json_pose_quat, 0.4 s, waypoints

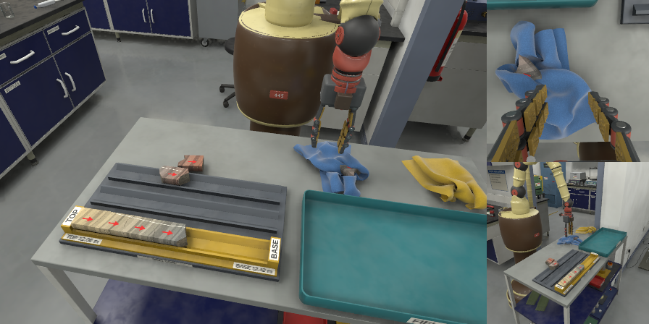R 452 148 97, -1 0 -100, 0 -100 0, 57. Base. Camera 1110 5 583, -74 -9 -67, -15 99 3
{"arm": {"position": [0.452, 0.148, 0.097], "rotation": [0.002, -1.000, 0.000, 0.003], "gripper": 0.057}, "base": [0.000, 0.000, 0.000]}

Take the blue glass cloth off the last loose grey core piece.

{"arm": {"position": [0.502, 0.167, 0.088], "rotation": [0.001, -0.959, -0.283, 0.001], "gripper": 0.066}}
